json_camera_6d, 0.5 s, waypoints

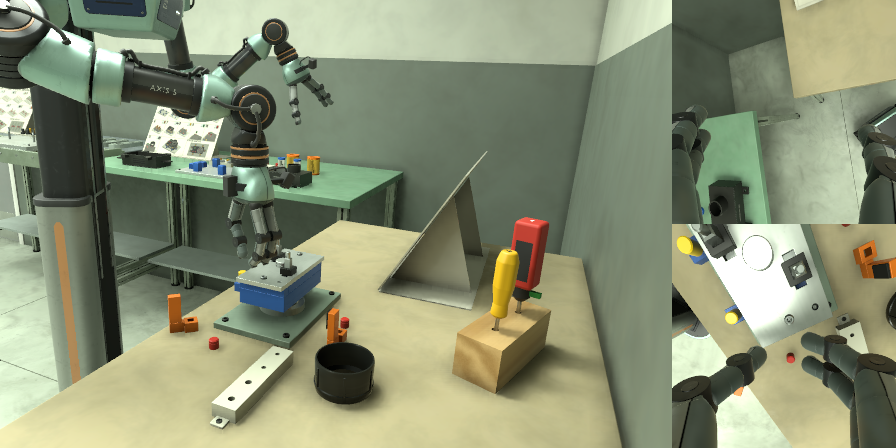R -141 48 800, -4 96 27, 70 21 -68, 30, tips 0 -24 146, 12 23 147, -12 23 146. L -68 -333 1411, 43 85 31, -55 51 -66, 126, tips 0 76 145, 12 -74 147, -12 -74 147. Base. Camera 418, 5 -96 -28
{"right": {"position": [-0.141, 0.048, 0.800], "rotation": [0.712, -0.161, 0.683, 0.701, 0.214, -0.680], "gripper": 0.030, "thumb": [0.000, -0.024, 0.146], "index": [0.012, 0.023, 0.147], "middle": [-0.012, 0.023, 0.146]}, "left": {"position": [-0.068, -0.333, 1.411], "rotation": [0.721, -0.113, -0.683, -0.546, 0.514, -0.661], "gripper": 0.126, "thumb": [0.000, 0.076, 0.145], "index": [0.012, -0.074, 0.147], "middle": [-0.012, -0.074, 0.147]}, "base": [0.000, 0.000, 0.000]}

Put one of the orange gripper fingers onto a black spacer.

{"right": {"position": [-0.246, 0.101, 0.806], "rotation": [0.924, -0.061, 0.377, 0.378, 0.281, -0.882], "gripper": 0.030, "thumb": [0.000, -0.024, 0.146], "index": [0.012, 0.023, 0.147], "middle": [-0.012, 0.023, 0.146]}, "left": {"position": [-0.068, -0.333, 1.411], "rotation": [0.721, -0.113, -0.683, -0.546, 0.515, -0.661], "gripper": 0.126, "thumb": [0.000, 0.075, 0.145], "index": [0.012, -0.074, 0.147], "middle": [-0.012, -0.074, 0.147]}, "base": [0.000, 0.000, 0.000]}
